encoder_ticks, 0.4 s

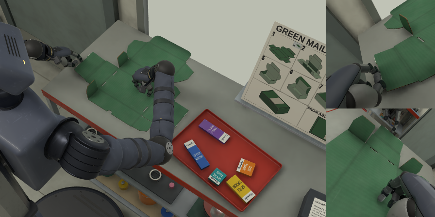R joints 41 15 -42 75 65 -75 -54, 545 -27 16, 1 0 -100, 7 100 0, 24, tips 14 16 123, 16 68 124, 6 43 73, -10 40 64, -21 40 58. L joints 17 67 -46 121 28 -51 62, 449 279 27, 1 -13 -99, -100 -2 -1, 0, tips 33 -78 95, 24 -110 122, 5 -40 64, -10 -38 59, -22 -37 54. Torso joints 735. Base. Camera -230 -676 1370, 46 32 -83, 58 -81 1
2509,2215,1573,2896,2782,1191,1437,24,14,16,123,16,68,124,6,43,73,-10,40,64,-21,40,58,2236,2811,1529,3420,2370,1463,2755,0,33,-78,95,24,-110,122,5,-40,64,-10,-38,59,-22,-37,54,735,0,0,2048

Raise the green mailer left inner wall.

2499,2210,1572,2866,2789,1206,1411,31,15,15,124,15,79,125,6,43,72,-10,40,64,-21,40,58,2273,2783,1530,3451,2395,1401,2740,0,33,-79,95,36,-110,121,5,-40,65,-10,-38,59,-22,-37,55,734,0,0,2048
